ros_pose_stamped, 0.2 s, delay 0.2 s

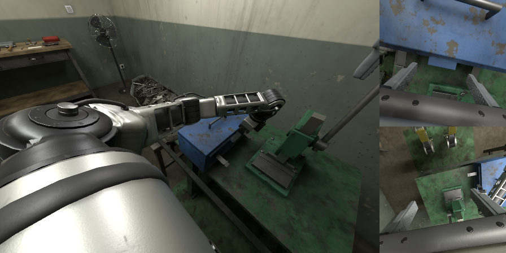R 341 -21 566, 0 0 -100, 0 100 0, 110. L 551 205 181, 1 25 -97, 100 0 1, 102. Camera 95 62 614, 49 54 -69, 74 -67 0
right_pose: {position: {x: 0.3405, y: -0.0214, z: 0.5664}, orientation: {x: 0.000, y: -1.000, z: 0.000, w: 0.000}}
right_gripper: {position: 0.1100}
left_pose: {position: {x: 0.5508, y: 0.2050, z: 0.1815}, orientation: {x: -0.702, y: -0.701, z: -0.096, w: 0.086}}
left_gripper: {position: 0.1016}

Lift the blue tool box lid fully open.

right_pose: {position: {x: 0.3405, y: -0.0215, z: 0.5662}, orientation: {x: 0.000, y: -1.000, z: -0.001, w: 0.000}}
left_pose: {position: {x: 0.5492, y: 0.2080, z: 0.1656}, orientation: {x: -0.702, y: -0.700, z: -0.094, w: 0.093}}
left_gripper: {position: 0.0926}
